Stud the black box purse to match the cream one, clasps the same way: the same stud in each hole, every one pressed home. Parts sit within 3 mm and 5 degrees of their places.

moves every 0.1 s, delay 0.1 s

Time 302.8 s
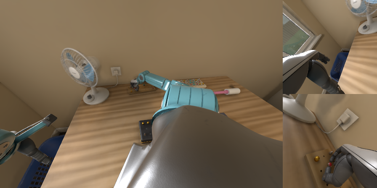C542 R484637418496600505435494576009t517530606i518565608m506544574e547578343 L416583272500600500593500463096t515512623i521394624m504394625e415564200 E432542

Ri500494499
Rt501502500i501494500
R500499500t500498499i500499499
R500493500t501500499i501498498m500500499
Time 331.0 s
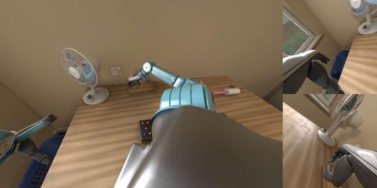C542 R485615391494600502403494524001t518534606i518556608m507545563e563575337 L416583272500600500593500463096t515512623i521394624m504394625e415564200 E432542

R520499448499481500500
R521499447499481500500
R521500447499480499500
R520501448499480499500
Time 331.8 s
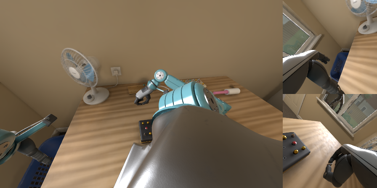C542 R501614347494600499405494470001t518534606i518556608m507545563e580580314 L416583272500600500593500463096t515512623i521394624m504394625e415564200 E432542

R520507453499481499500
R518508455499481499500
R514510462499481500500
R511511470499481500500
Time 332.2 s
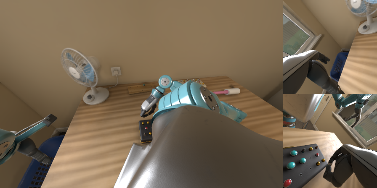C542 R509616328495600498417495445001t518534606i518556608m507545563e586579304 L416583272500600500593500463096t515512623i521394624m504394625e415564200 E432542

R508510479499485500500
R506508486499489500500
R503505492
hold
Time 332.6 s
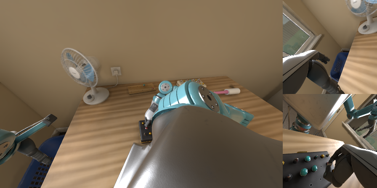C542 R513620318495600496431494428001t518534606i518556608m507545563e587578301 L416583272500600500593500463096t515512623i521394624m504394625e415564200 E432542

hold
R500500500
R501503498
R501507497
R501509497
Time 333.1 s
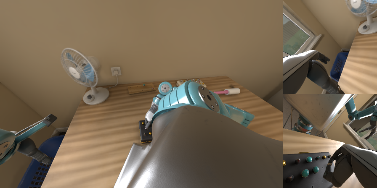C542 R514621317495600496432494427001t518534606i518556608m507545563e588578300 L416583272500600500593500463096t515512623i521394624m504394625e415564200 E432542

R500508499
R500505500
R500503500
hold
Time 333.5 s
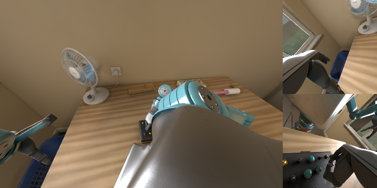C542 R514625317495600495432494427001t518534606i518556608m507545563e588579299 L416583272500600500593500463096t515512623i521394624m504394625e415564200 E432542

hold
hold
R499503502
R498506503
R499506502
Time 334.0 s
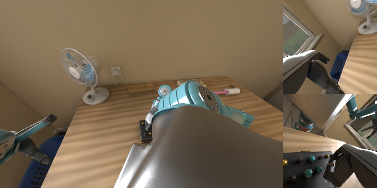C542 R514625317495600495432494427001t518534606i518556608m507545563e587579299 L416583272500600500593500463096t515512623i521394624m504394625e415564200 E432542

R500505501
R501505500
R501504500
hold
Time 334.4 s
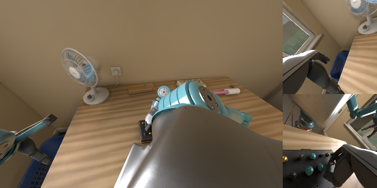C542 R513627317495600495432494427001t517534606i519556608m507545563e587580300 L416583272500600500593500463096t515512623i521394624m504394625e415564200 E432542

R500501500
hold
hold
hold
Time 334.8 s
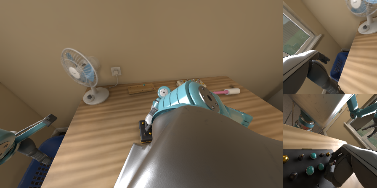C542 R514628317496600495432494427000t517535605i519554607m507545563e587580299 L416583272500600500593500463096t515512623i521394624m504394625e415564200 E432542

R500500499
hold
Rt501504499i501495498
hold
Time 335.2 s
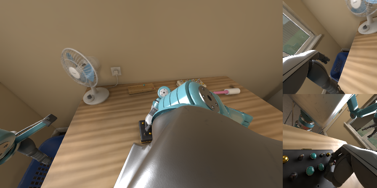C542 R513628317495600496432494427000t517535605i519554607m507545563e587580299 L416583272500600500593500463096t515512623i521394624m504394625e415564200 E432542

hold
hold
Rt500503499i500498499
Rt500500499i500500499
Rt500499500i500501500
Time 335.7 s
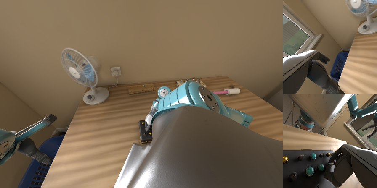C542 R513628317495600496432494427000t517535606i519554607m507545563e587580299 L416583272500600500593500463096t515512623i521394624m504394625e415564200 E432542

Rt500498500i500501500
Rt500497501i500502500
Rt500497501i500503500
Rt500493500i499509500m500499504
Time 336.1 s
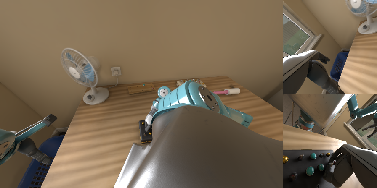C542 R514628317496600496432494427003t517532606i519556607m507545563e587580299 L416583272500600500593500463096t515512623i521394624m504394625e415564200 E432542

Rt500495499m500498507
Rt500499499m500498507
Rt500502500m500500506
Rm500501505
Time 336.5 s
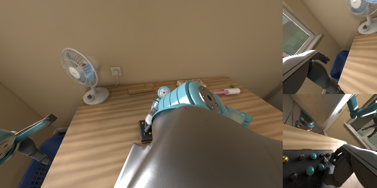C542 R514628317495600496432494427010t517528606i518565607m507543570e587580299 L416583272500600500593500463096t515512623i521394624m504394625e415564200 E432542

hold
hold
hold
hold
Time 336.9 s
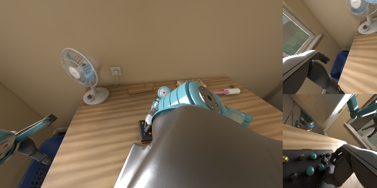C542 R513628317495600496432494427010t517529606i518565607m507544574e587580299 L416583272500600500593500463096t515512623i521394624m504394625e415564200 E432542

hold
hold
Rt500503500i500497500
Rt500504500i500496500
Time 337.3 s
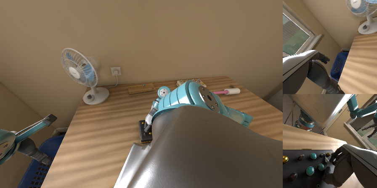C542 R513628317495600496432494427010t517529606i518565607m507544574e587580299 L416583272500600500593500463096t515512623i521394624m504394625e415564200 E432542

Rt500504500i500496500
Rt500503500i500495500
Ri500495500
Rt500502500i500495500
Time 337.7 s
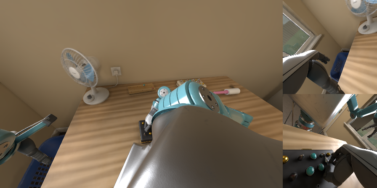C542 R514628317495600496432494427002t517534606i518559608m507544574e587580299 L416583272500600500593500463096t515512623i521394624m504394625e415564200 E432542

Rt500502500i500495500
Rt500502500i500495500
Rt500503500i500495500
Rt500503500i500497500
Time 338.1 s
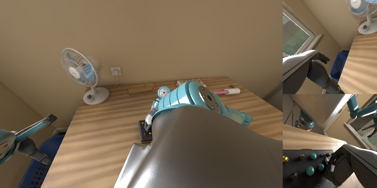C542 R513628317495600496432494427000t517536606i519553608m507544574e587580299 L416583272500600500593500463096t515512623i521394624m504394625e415564200 E432542

Rt500503500i500498500
R501502500t500504500
R501504500t500504500
Rt500501499i500498499
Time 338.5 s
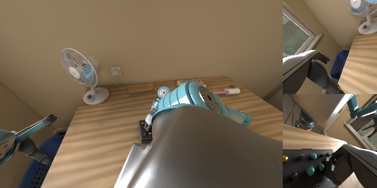C542 R514628317495600496432494427000t517540607i519552608m507544574e587580299 L416583272500600500593500463096t515512623i521394624m504394625e415564200 E432542

Rt501503498i501496498m500500499
R501499499t501505497i501494497m500500497
R501497499i501494497
R500497500t501505497m500500497
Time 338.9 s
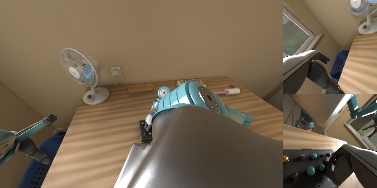C542 R514628317496600496432494427000t517540606i519550607m507544572e587580299 L416583272500600500593500463096t515512623i521394624m504394625e415564200 E432542

R500498500m500500497
Rm500500497
R500500500m500500497
Rm500500497
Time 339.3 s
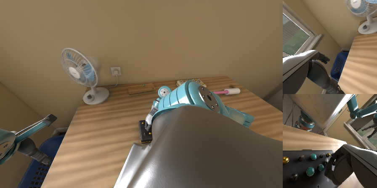C542 R514627317495600495432494427000t517540606i519550607m507544568e587579299 L416583272500600500593500463096t515512623i521394624m504394625e415564200 E432542

Rm500500497
Ri501496497
Rt501501499i500501499m499500502
Rt500494501i499508500m499500505
R500499501t500491502i498512501
Rm500500502
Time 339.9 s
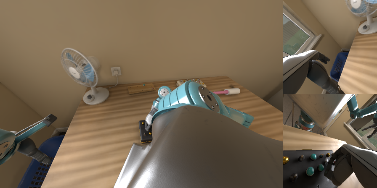C542 R514627317495600496432494427000t518537606i519555607m506544569e587579299 L416583272500600500593500463096t515512623i521394624m504394625e415564200 E432542

R500500500t500496500m500500502
Rm500500502
Rm500500502
Rm500500502
R500499500m500500502
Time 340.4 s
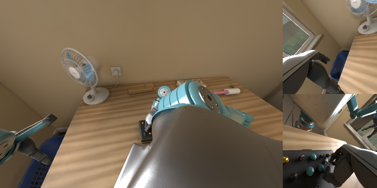C542 R514627317495600496432494427007t518532607i518563608m506544572e587579299 L416583272500600500593500463096t515512623i521394624m504394625e415564200 E432542

Rm500500502
hold
R500500501
R500499501
hold
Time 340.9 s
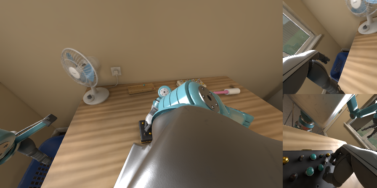C542 R514627317496600495432494427007t518531607i518563608m506543574e587579299 L416583272500600500593500463096t515512623i521394624m504394625e415564200 E432542

R500499500
R500499499
R500498499
hold
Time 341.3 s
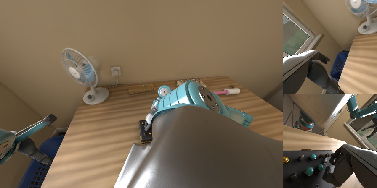C542 R514626317495600495432494427007t518531607i518563608m506543574e587579299 L416583272500600500593500463096t515512623i521394624m504394625e415564200 E432542

R500499500
R500499500
R500498500
hold
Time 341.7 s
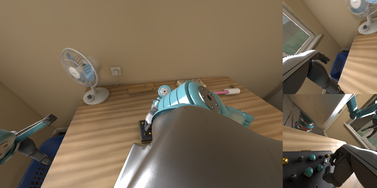C542 R514626317495600495432494427007t518531607i518563608m506543574e587579299 L416583272500600500593500463096t515512623i521394624m504394625e415564200 E432542

R500499500
R500499500
R500498500
R499498500
R499498500
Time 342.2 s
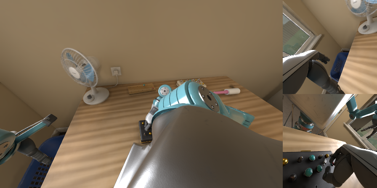C542 R514625317495600496432494427007t518531607i518563608m506543574e587579299 L416583272500600500593500463096t515512623i521394624m504394625e415564200 E432542

R500498500
R500498500
R500498500
R500498500
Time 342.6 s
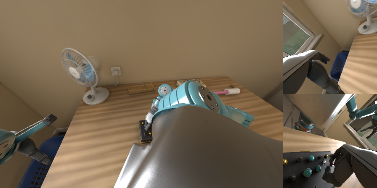C542 R514624317495600496432494427007t518531607i518563608m506543574e588579300 L416583272500600500593500463096t515512623i521394624m504394625e415564200 E432542

hold
R500498500
R500498500
R500498500
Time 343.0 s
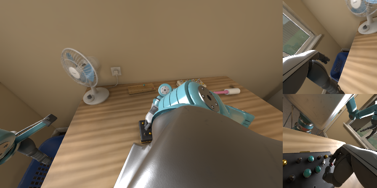C542 R514623317495600495432494427007t518531607i518563608m506543574e588578300 L416583272500600500593500463096t515512623i521394624m504394625e415564200 E432542

R500498500
R500498500
R500498500
R500497499
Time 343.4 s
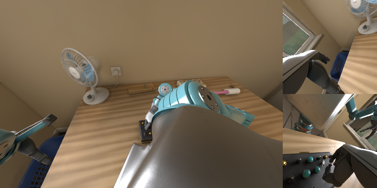C542 R514623317496600495432494427007t518531607i518563608m506543574e588578300 L416583272500600500593500463096t515512623i521394624m504394625e415564200 E432542

R501497499
R501498499
R501499499
R500499498
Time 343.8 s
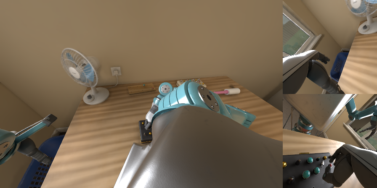C542 R514621317496600496432494427007t518531607i518563608m506543574e588578300 L416583272500600500593500463096t515512623i521394624m504394625e415564200 E432542

R500499498
R500500498
R500500498500498500500
R500500498500494500500
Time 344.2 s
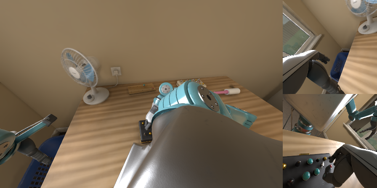C542 R514621316495600496432494427007t518531607i518563608m506543574e588578299 L416583272500600500593500463096t515512623i521394624m504394625e415564200 E432542

R500500498500490501500
R501500498500486501500
R501500498500483502500
R501500498499481502500
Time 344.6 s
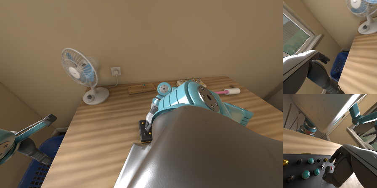C542 R514621315495600495442493419007t518531607i518563608m506543574e587577303 L416583272500600500593500463096t515512623i521394624m504394625e415564200 E432542

R501500498499481502500
R501500498500481502500
R500500498500482502500
R500500499500482502500
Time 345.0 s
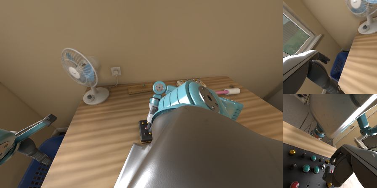C542 R515621314494600493467491406007t518531607i518563608m506543574e585576311 L416583272500600500593500463096t515512623i521394624m504394625e415564200 E432542

R500500499499482502500
R501500498499481502500
R501500498500481502500
R500499498500482502500
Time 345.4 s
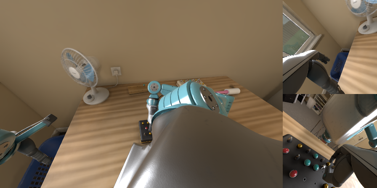C542 R515621313493599490493490401007t518531607i518563608m506543574e581575318 L416583272500600500593500463096t515512623i521394624m504394625e415564200 E432542

R500499498500482502500
R500500499500481502500e489490521
R500500499500481502500e489483524
R500500499499482502500e488481524
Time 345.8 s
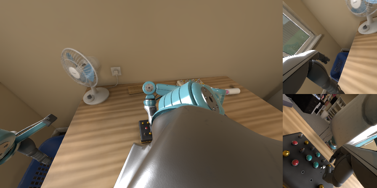C542 R515621313493599489520490403007t518531607i518563608m506543574e577572326 L416583272500600500593500463096t515512623i521394624m504394625e415564200 E432542

R501500499499482502500
R501501499500482502500
R500500499500481502500
R499500499500481502500
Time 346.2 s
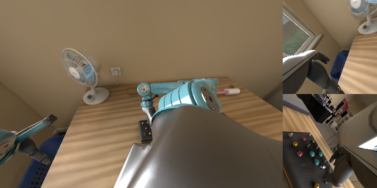C542 R515621312493599486546490412007t518531607i518563608m506543574e572567334 L416584272500600500593500463096t515512623i521394624m504394625e415565200 E432542

R499500499500482502500
R499500499499482502500
R500500500499482502500
R500500500500482502500
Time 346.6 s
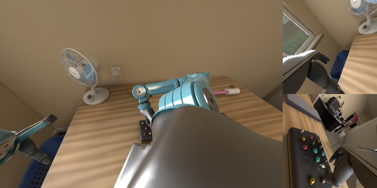C542 R515621311495599484568492427007t518531607i518563608m506543574e565563341 L416584272500600500593500463096t515512623i521394624m504394625e415565200 E432542

R499500499500483502500e481482517
R499500499500486502500
R500500499500490501500
hold
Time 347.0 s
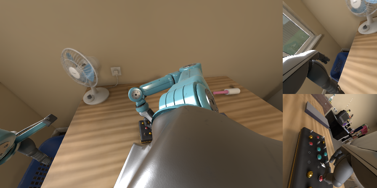C542 R515621311496598483584494446007t518531607i518563608m506543574e558557347 L416584272500600500593500463096t515512623i521394624m504394625e415564200 E432542

hold
R500500500499500500500
hold
R500500500500500500500
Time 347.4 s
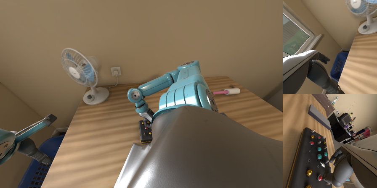C542 R515621311496598482586494450007t518531607i518563608m506543574e557555348 L416583272500600500593500463096t515512623i521394624m504394625e415564200 E432542

hold
R501503502
R504508505
R504510505
R502510503
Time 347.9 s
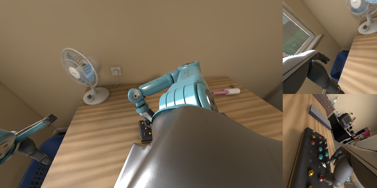C542 R515623312496598482586494450007t518531607i518563608m506543574e557556348 L416583272500600500593500463096t515512623i521394624m504394625e415564200 E432542

R500508502
R500506501
hold
hold
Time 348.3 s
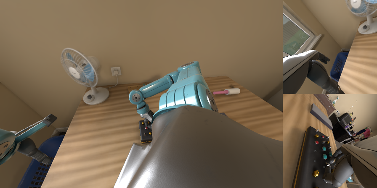C542 R516626313496598482586494450007t518531607i518563608m506543574e557556348 L416583272500600500593500463096t515512623i521394624m504394625e415564200 E432542

R501502499
R502502499
Ri500501500
Ri500502500
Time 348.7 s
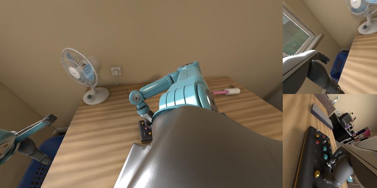C542 R516627313496598482586494450006t518531607i518562607m506543574e557556348 L416583272500600500593500463096t515512623i521394624m504394625e415564200 E432542

hold
hold
Rt500505500i500496501
hold
Ri500496501
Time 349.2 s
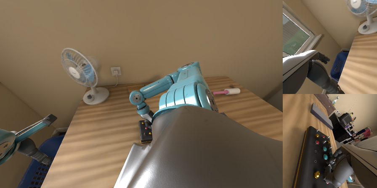C542 R516627313496598482586494450003t518533607i518561608m506543574e557556348 L416583272500600500593500463096t515512623i521394624m504394625e415564200 E432542

Ri501495500
R500501500i501495500
Rt500498499i500498499
Rt500501498i500498498m500500498
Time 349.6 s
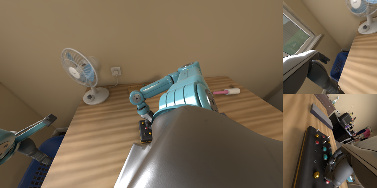C542 R516627313496598482586494450000t518535607i519557609m506543574e558556348 L416583272500600500593500463096t515512623i521394624m504394625e415564200 E432542

Rm500500497
Rt500503499i500497499m500500497
Rm500500497
R500500501500499500500m500500497
